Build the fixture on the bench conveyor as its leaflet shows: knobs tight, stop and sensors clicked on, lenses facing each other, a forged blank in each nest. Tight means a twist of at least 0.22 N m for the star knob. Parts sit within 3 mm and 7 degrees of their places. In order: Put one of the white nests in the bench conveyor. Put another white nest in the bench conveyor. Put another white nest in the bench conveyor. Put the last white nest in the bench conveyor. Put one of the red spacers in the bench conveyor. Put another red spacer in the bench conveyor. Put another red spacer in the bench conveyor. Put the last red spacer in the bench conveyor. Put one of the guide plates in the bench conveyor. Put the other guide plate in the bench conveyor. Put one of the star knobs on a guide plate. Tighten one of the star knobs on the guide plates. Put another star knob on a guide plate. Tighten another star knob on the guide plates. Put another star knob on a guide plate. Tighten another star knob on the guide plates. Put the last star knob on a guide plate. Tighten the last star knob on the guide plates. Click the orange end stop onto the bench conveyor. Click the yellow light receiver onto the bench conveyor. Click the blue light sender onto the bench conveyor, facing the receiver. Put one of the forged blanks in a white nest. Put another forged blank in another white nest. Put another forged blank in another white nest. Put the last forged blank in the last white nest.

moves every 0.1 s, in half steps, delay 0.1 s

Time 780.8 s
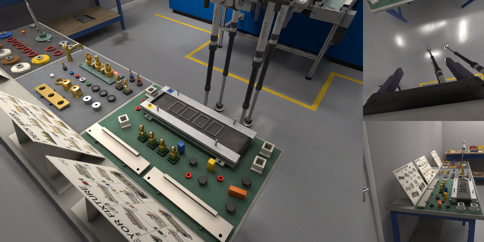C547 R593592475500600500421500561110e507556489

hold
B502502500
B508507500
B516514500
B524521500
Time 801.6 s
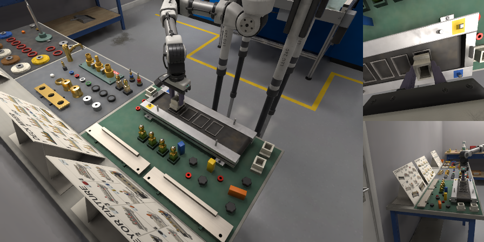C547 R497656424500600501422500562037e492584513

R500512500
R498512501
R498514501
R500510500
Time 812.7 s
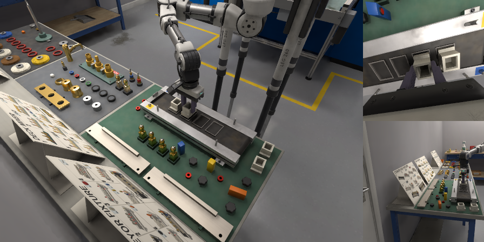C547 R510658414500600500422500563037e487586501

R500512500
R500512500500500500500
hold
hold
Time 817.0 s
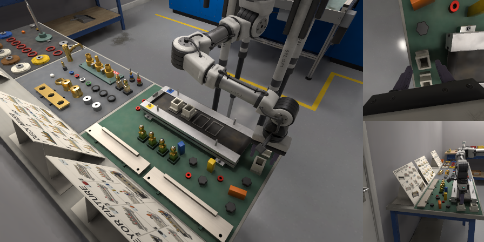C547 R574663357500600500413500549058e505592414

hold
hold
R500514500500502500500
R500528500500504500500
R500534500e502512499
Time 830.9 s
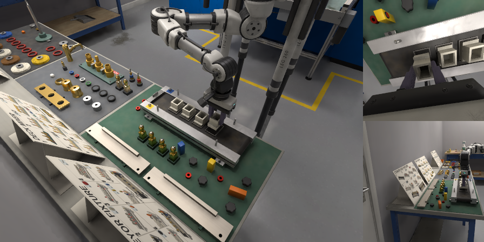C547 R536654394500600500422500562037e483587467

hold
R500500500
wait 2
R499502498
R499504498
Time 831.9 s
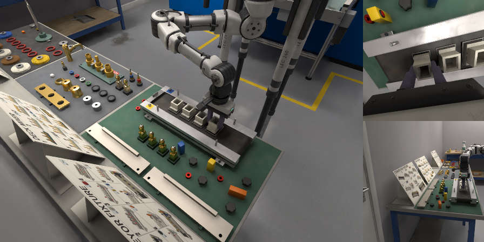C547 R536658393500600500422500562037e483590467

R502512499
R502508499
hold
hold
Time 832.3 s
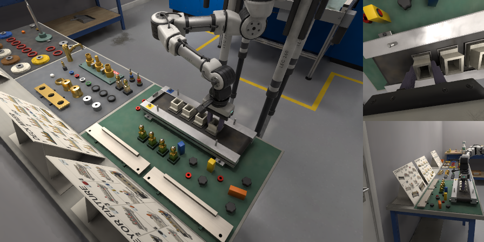C547 R536660393500600500422500562037e483591466

R500504500500500500515
R500504500500500500513
hold
hold
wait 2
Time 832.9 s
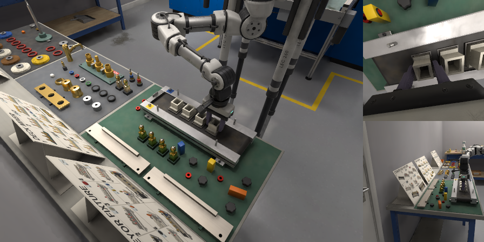C547 R536661393500600500422500562050e483591466

hold
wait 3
R500480500e500484500
R502462499500500500503e498474501
R502450489500494500500e501472492
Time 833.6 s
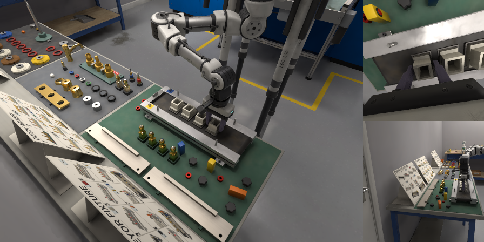C547 R536659393500600500422500562050e483590466

R503452475500488500496e503478478
R506464455500480500500e506482458
R507480440500474500491
R503492435500470500500
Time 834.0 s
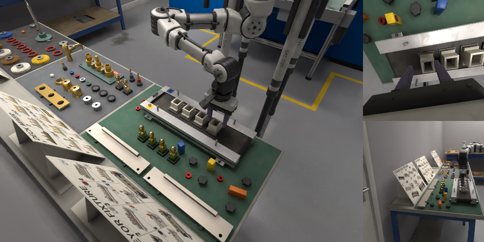C547 R536650388500600500417500556053e484585461

R502502436500470500494
R501506439500470500500
R502510440500470500500
R504510442498470501500
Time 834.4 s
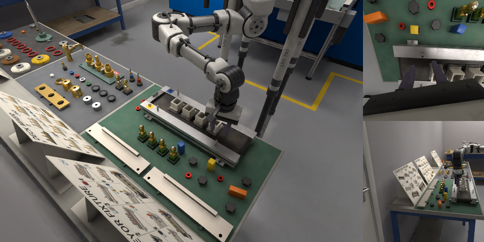C547 R537649374500600501407500536041e486586449

R502508443498470501497e516500455
R502508443500470500507e516500458
R502510443499470498500e519506455
R504510442497470500500e520506457
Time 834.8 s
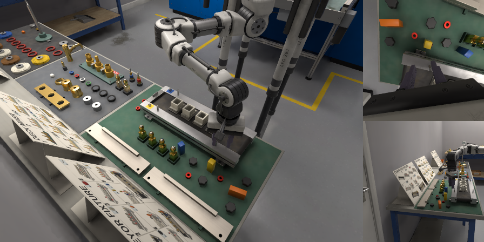C547 R538651360500600501401500511038e491587436

R504512442498472501500
R502526446500476500500
R501546452500480500503
R499558466498486501500
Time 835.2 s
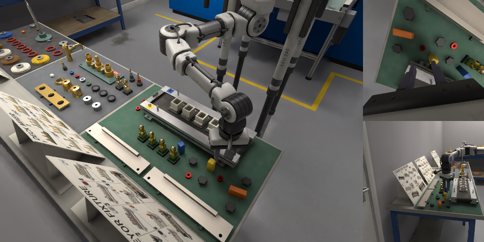C547 R538655350500600501400500493038e495589429

R499556483498494501494
R501544494e505518494
R502528499
R500514500
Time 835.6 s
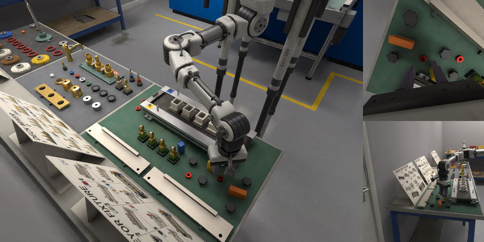C547 R538666345500600501401500487035e498595425

hold
hold
hold
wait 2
R500514500
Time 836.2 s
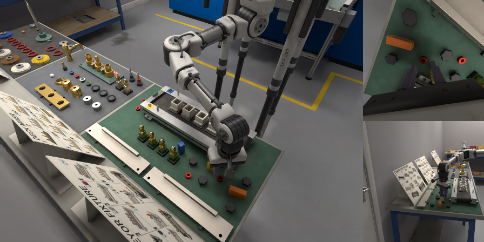C547 R538668345500600500401500487035e498596425

R502528499
R502534499
R502534499
R501532502
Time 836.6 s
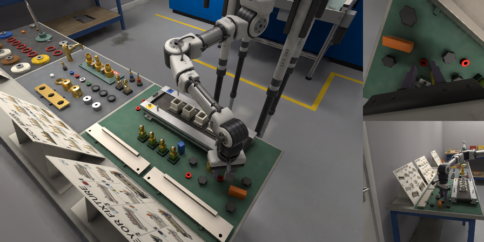C547 R538672345500600500401500487035e498599424

R501528502
R498518501
hold
R500500500
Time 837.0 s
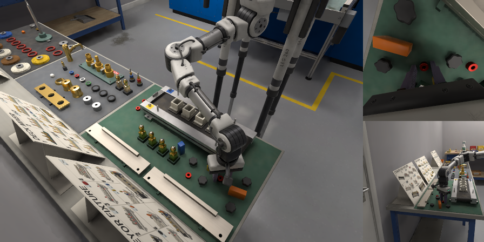C547 R538678345500600500401500487035e499602424

hold
hold
hold
R500500500500500500464
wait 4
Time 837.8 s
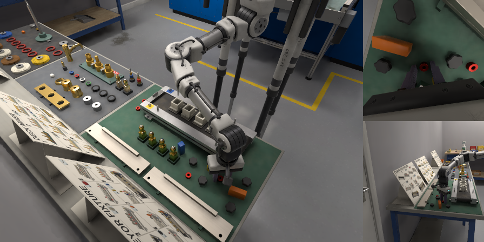C547 R538678345500600500401500487027e499602424

hold
hold
hold
R500482500e497484500
R500462500e496474501
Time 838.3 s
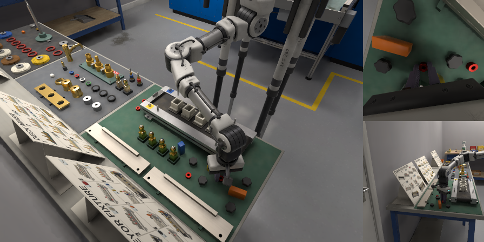C547 R538678345500600500401500487021e499602424

R499440498e494466502
R498428501e492462506
R495424514e488462514
R492424526e482462526
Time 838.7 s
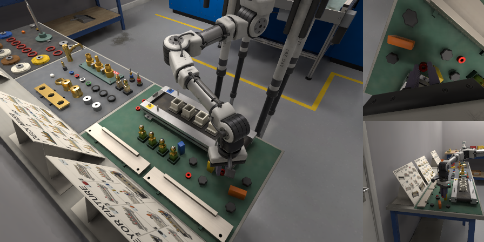C547 R538665345500600500401500487021e498595425

R493436540e477466535
R493452553e476472544
R494466568e473480553
R492478579
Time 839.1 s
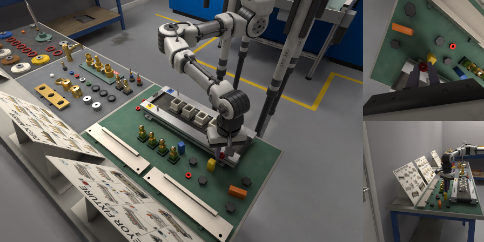C547 R536652355500600500401500487021e493588432

R493492583
R493498573
R495506546
R497514520
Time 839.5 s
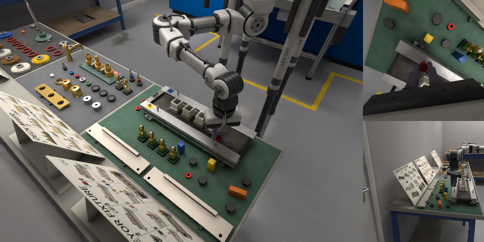C547 R535650371500600500401500487021e487587446

hold
hold
hold
hold
R502502499
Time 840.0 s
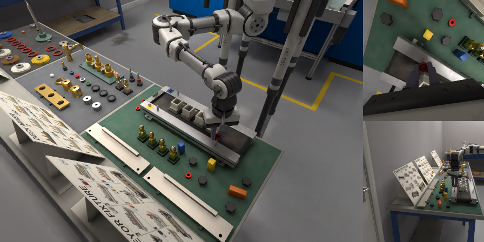C547 R535652372500600500401500487021e487588448

R502506499
R502510499
R503512500
R502514499
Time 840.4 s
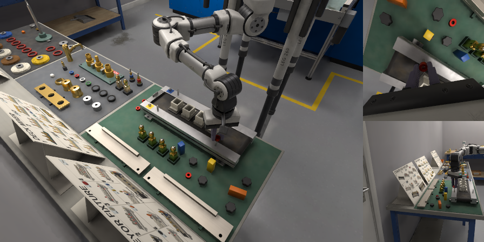C547 R535653372500600500401500487021e487588448

R500514500
R498512501
R500510500
hold
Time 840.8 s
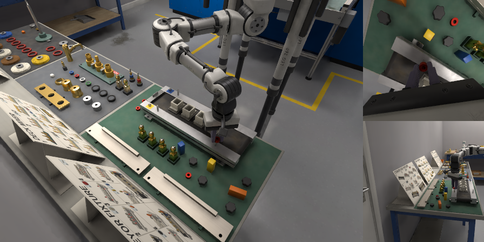C547 R535656372500600500401500487021e487590448

R500502500
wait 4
R502500499
hold
hold
R502510499
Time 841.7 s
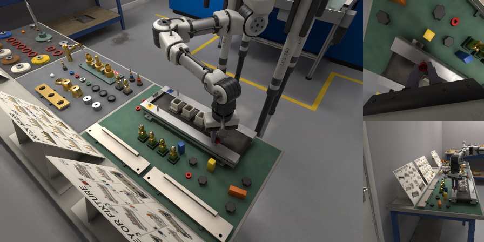C547 R535657372500600500401500487021e487590448

R503518500
R502524499
R502524499
R502524499
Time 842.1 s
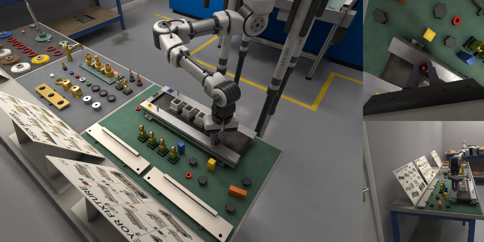C547 R535660372499600500401499487021e487592448

R502520499
R500514497
hold
hold
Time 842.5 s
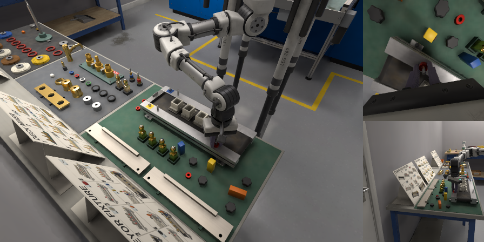C547 R535663372500600500401500487021e487594448

R502502499
R500500500500500500514
R500500500500500500513
hold
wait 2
